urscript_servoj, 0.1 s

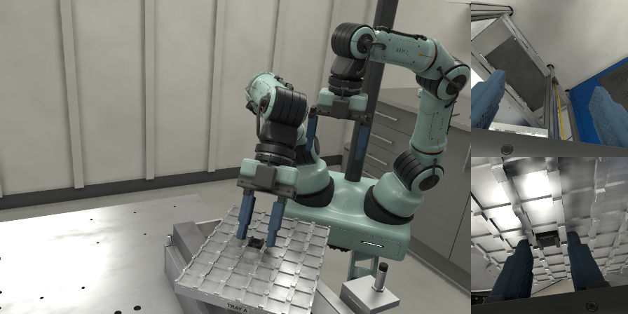R joints -1 35 32 56 -52 67 26, 570 -134 135, 48 0 -87, 0 100 0, 39. L joints -53 23 -5 69 -18 97 46, 293 -50 216, 0 0 -100, 0 100 0, 94. Torso joints 280. Camera 1136 -3 503, -89 -28 -37, -33 94 7
servoj([-0.0201, 0.6167, 0.5557, 0.9834, -0.9098, 1.1776, 0.4617]) # right
rq_move(148) # right
servoj([-0.9319, 0.4069, -0.0953, 1.1985, -0.3070, 1.6957, 0.8016]) # left
rq_move(0) # left
set_torso([0.280])

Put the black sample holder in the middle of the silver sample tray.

servoj([-0.0335, 0.6153, 0.5579, 0.9521, -0.9061, 1.2067, 0.4475]) # right
rq_move(129) # right
